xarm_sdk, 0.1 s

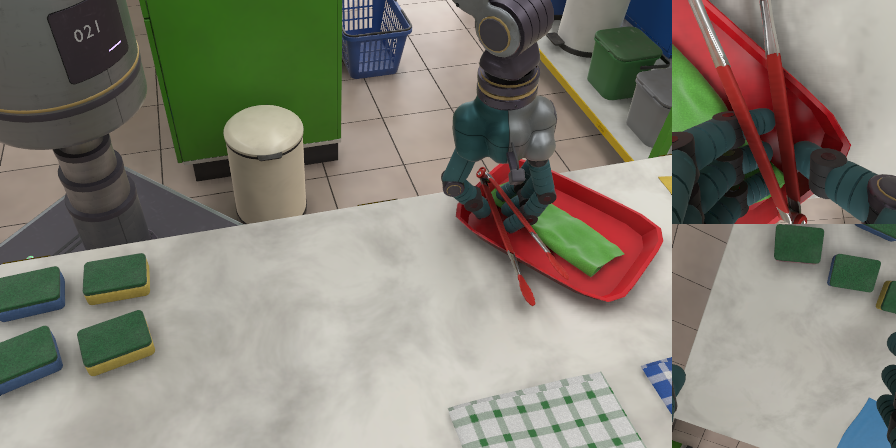R 523 -663 276, 0 0 -100, 34 94 0, 202, tips 0 -119 232, 37 116 235, 0 116 235, -37 116 235. L 925 134 39, 8 9 -99, -85 -52 -11, 17, tips 0 21 229, 37 -21 233, 0 -24 234, -37 -21 233. Camera 1102 -658 797, -37 58 -72, 85 53 0
right.set_servo_cartesian([522.6, -663.0, 276.5, 179.9, 0.0, 160.2])
right.set_gripper_position(850)
right.move_thumb(0.0, -119.1, 232.0)
right.move_index(36.8, 116.4, 234.7)
right.move_middle(0.0, 116.4, 234.7)
right.move_ring(-36.8, 116.4, 234.7)
left.set_servo_cartesian([925.4, 133.9, 39.0, -173.4, 1.7, -58.5])
left.set_gripper_position(71)
left.move_thumb(0.0, 21.0, 229.4)
left.move_index(36.8, -20.6, 233.3)
left.move_middle(0.0, -24.1, 234.4)
left.move_ring(-36.8, -20.9, 233.0)

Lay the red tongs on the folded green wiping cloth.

right.set_servo_cartesian([522.6, -663.2, 276.4, 179.9, 0.0, 160.1])
right.move_thumb(0.0, -119.0, 232.1)
right.move_index(36.8, 116.3, 234.7)
right.move_middle(0.0, 116.3, 234.7)
right.move_ring(-36.8, 116.3, 234.7)
left.set_servo_cartesian([925.7, 133.2, 40.0, -173.4, 1.3, -61.5])
left.set_gripper_position(70)
left.move_thumb(0.0, 21.1, 229.2)
left.move_index(36.9, -19.7, 232.6)
left.move_middle(0.0, -23.4, 234.3)
left.move_ring(-36.9, -20.3, 232.7)
